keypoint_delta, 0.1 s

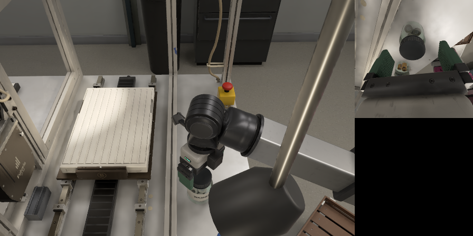R 50 587 399, 0 100 0, 71 0 71, 94. Camera 654, -1 71 70, 100 1 0

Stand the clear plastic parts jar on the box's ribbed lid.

R500527499501500500501501500
